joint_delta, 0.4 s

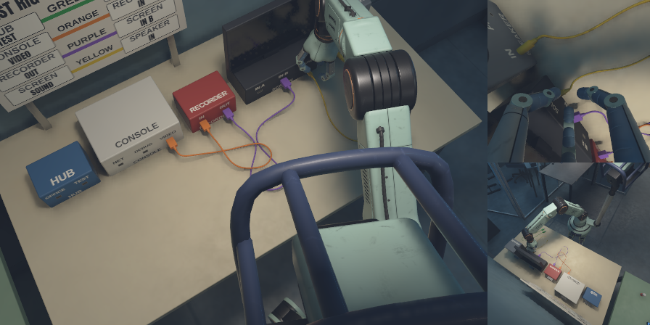R joints 35 34 80 9 55 -149, 478 -326 79, 7 -1 -100, -35 94 -4, 30, tips 0 -23 147, 20 12 146, -20 11 147. Torso joints 230. Base. Camera 11 304 1113, 34 -26 -90, -65 -76 -2

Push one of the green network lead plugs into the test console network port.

R502489492498521501499t500500500i499499500m500500500
